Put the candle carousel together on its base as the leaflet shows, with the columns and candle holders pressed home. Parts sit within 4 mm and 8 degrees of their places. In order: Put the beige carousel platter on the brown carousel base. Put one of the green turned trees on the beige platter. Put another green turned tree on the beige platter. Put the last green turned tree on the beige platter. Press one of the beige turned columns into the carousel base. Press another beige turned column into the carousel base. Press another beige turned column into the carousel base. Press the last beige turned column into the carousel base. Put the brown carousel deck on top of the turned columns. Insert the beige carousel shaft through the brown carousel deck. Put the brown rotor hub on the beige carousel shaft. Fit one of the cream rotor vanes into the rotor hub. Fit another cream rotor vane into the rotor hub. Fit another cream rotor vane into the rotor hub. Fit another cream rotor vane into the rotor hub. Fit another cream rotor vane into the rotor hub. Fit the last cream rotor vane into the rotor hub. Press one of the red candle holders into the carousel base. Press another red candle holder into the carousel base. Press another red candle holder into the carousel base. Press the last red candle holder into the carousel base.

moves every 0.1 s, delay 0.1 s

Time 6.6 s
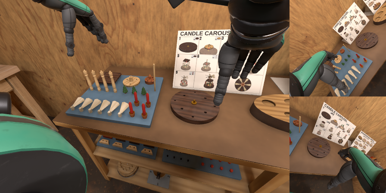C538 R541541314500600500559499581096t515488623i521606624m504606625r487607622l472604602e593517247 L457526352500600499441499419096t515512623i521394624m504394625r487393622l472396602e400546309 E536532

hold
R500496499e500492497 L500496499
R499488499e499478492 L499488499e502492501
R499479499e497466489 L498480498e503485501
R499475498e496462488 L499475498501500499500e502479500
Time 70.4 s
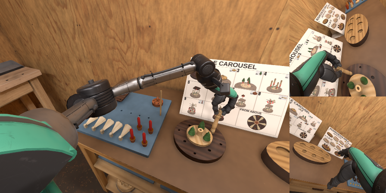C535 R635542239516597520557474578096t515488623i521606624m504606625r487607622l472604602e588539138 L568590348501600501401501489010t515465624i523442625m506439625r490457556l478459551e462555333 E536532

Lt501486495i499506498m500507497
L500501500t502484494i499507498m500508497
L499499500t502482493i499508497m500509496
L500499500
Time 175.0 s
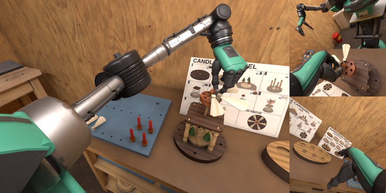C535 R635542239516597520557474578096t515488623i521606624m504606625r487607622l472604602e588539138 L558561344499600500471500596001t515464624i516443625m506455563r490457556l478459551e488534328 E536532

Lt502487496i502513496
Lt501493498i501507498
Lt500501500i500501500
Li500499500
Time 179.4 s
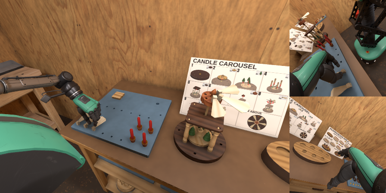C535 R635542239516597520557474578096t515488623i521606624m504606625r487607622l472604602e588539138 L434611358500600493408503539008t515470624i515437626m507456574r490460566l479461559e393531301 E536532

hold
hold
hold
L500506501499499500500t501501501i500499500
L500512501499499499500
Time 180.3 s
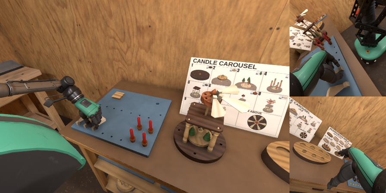C535 R635542239516597520557474578096t515488623i521606624m504606625r487607622l472604602e588539138 L434616359501600493407503538010t515471624i515436626m507456574r490460566l479461559e394532303 E536532

hold
L500501500t500495500i500506500
hold
Li500506500
Lt500496500
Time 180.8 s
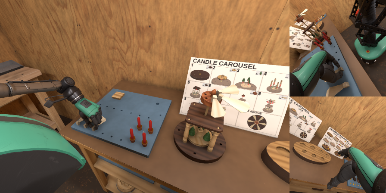C535 R635542239516597520557474578096t515488623i521606624m504606625r487607622l472604602e588539138 L434616359501600493407503538004t515467624i516441626m507456574r490460566l479461559e394532303 E536532

Lt500498499i501505498
Lt501493498i502509497m500500498r500500498l500500498
Lt501488496i502514495m500500497r500500497
Lt501487496l501500497
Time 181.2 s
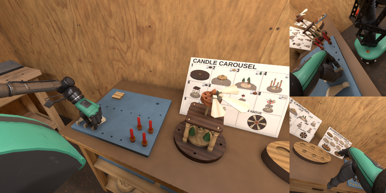C535 R635542239516597520557474578096t515488623i521606624m504606625r487607622l472604602e588539138 L434616359501600493407503538001t515466624i516443625m507456573r490460565l479461559e394532303 E536532

Lt501487496m500500497r500500497
Lm500500497r500500497l501499498
Lm500500497l500500498
Lm500500497r500500497l500500498
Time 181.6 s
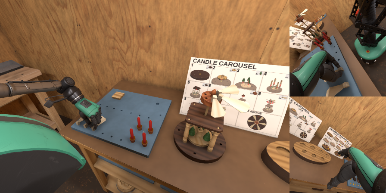C535 R635542239516597520557474578096t515488623i521606624m504606625r487607622l472604602e588539138 L434616359501600493407503538001t515465624i516443625m507456569r490460562l479460556e394532303 E536532

L500498500
L500491500m500500497r500500497l500499498
L501482500
L510476499m500500497r500499498l500499498
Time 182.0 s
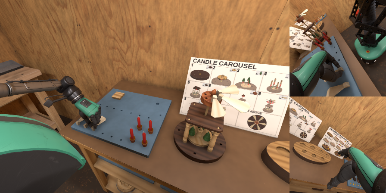C535 R635542239516597520557474578096t515488623i521606624m504606625r487607622l472604602e588539138 L434613359501600493408503538001t515465624i516443625m507456566r491460559l479460553e393531302 E536532

L521473498
L535470497501499500500
L545467496501498500500m500499498r499499499l500499499
L551466495501498500500
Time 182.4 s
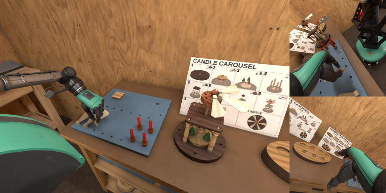C535 R635542239516597520557474578096t515488623i521606624m504606625r487607622l472604602e588539138 L445601358500600494407503537001t515465624i516443625m507456564r491459557l479459552e393530301 E536532

L554467495501498500500
L555469495501498500500t502487496r500498499
L556469496502497500500
L557470495502497500500
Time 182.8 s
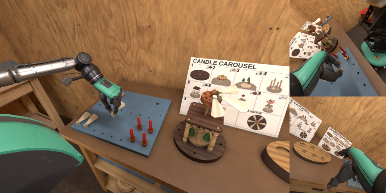C535 R635542239516597520557474578096t515488623i521606624m504606625r487607622l472604602e588539138 L469587356500600495406501534001t515465624i516443625m507455563r490458556l478458551e396532306 E536532

L557471495502497500500
L557472495502497500500
L557472495501497500500
L558473495501497500500
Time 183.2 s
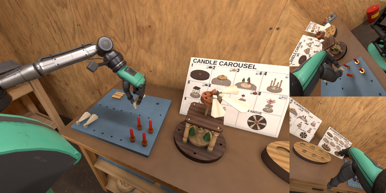C535 R635542239516597520557474578096t515488623i521606624m504606625r487607622l472604602e588539138 L494575354499600498405499530001t515465624i516443625m507455563r490457556l478458551e408539318 E536532

L559474495502497500500e542507529
L559475495502497500500e546501527
L559476495502497501500
L560477495
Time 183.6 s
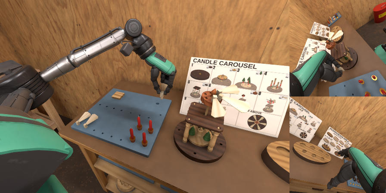C535 R635542238516597520557474578096t515488623i521606624m504606625r487607622l472604602e588539138 L519563352497600500404498526001t515465624i516443625m507455563r490457556l478458551e429540331 E536532

L559479494501498500500
L555484495501498500500
L549489496502498500500
L537495497
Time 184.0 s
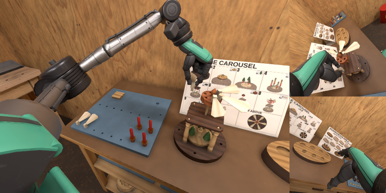C535 R635542238516597520557474578096t515488623i521606624m504606625r487607622l472604602e588539138 L544555350496600501403496524001t515465624i516443625m507455563r490457556l478458551e452537336 E536532

L525500498e520494500
L512501500
L503500501
hold
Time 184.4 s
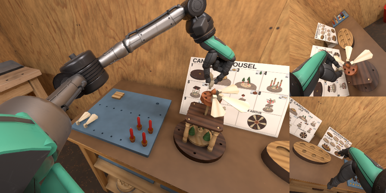C535 R635542239516597520557474578096t515488623i521606624m504606625r487607622l472604602e588539138 L554554349496600502403496523001t515465624i516443625m507455563r490457556l478458551e458536336 E536532

hold
L502504498500499499500
L504508496500498498500
L503506497
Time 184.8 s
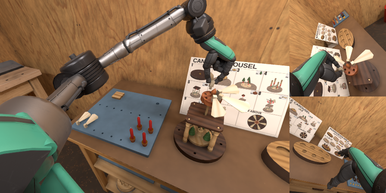C535 R635542239516597520557474578096t515488623i521606624m504606625r487607622l472604602e588539138 L554555348497600503402497522001t515465624i516443625m507455563r490457556l478458551e457537336 E536532

hold
L500500499
hold
L500501500
L500504500500500502500
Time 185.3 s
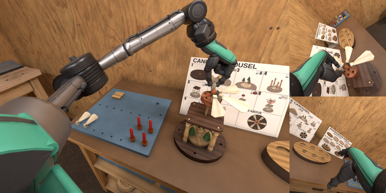C535 R635542239516597520557474578096t515488623i521606624m504606625r487607622l472604602e588539138 L555556348498600503402498521001t515465624i516443625m507455563r490457556l478458551e457537336 E536532

L500508500501501503500
L500510500
L499510500
hold
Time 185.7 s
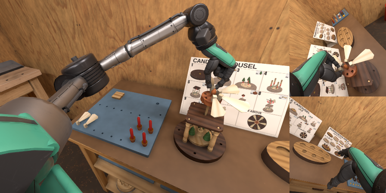C535 R635542239516597520557474578096t515488623i521606624m504606625r487607622l472604602e588539138 L555560348495600503403495522001t515465624i516443625m507455563r490457556l478458551e457538336 E536532

L500501500
L500501500
hold
Lt502490497i502509497
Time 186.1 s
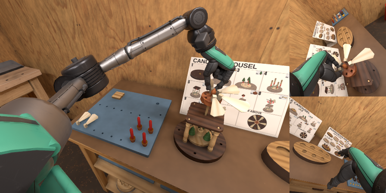C535 R635542239516597520557474578096t515488623i521606624m504606625r487607622l472604602e588539138 L555561348496600503403495522001t515465624i516443625m507455563r490457556l478458551e457539336 E536532

Lt501497499i501503499
Lt500501500i500499500
Lt500501500i499499500
Lt500502500i499498500
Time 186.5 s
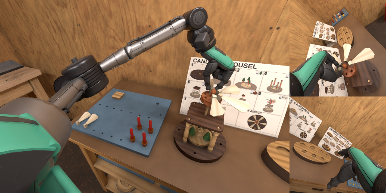C535 R635542239516597520557474578096t515488623i521606624m504606625r487607622l472604602e588539138 L555561348496600503403495522003t515466624i516442626m507455562r490457556l478458551e457539336 E536532

Lt500502500i499498500
Lt500503500i499497500
L500499500t500502500
Lt501500500i500498500m500500501
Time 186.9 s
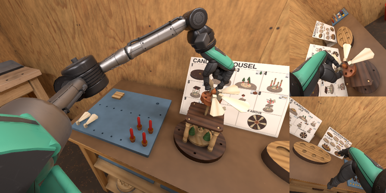C535 R635542239516597520557474578096t515488623i521606624m504606625r487607622l472604602e588539138 L555561348495600503403495522007t515469624i515439626m507455562r490457556l478458551e457539336 E536532

hold
Lt500499500
L500499500
L500497500
